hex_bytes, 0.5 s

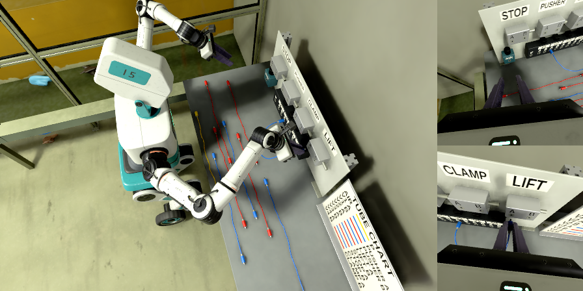R 287 1041 489, 65 74 17, 25 -1 -97, 14. L 14 1008 937, 66 74 8, 13 0 -99, 34. Base. Camera 2109, -3 90 44, 100 3 0

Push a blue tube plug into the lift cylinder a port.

8838058738077E6803FFF800800800800800800BBF800800800
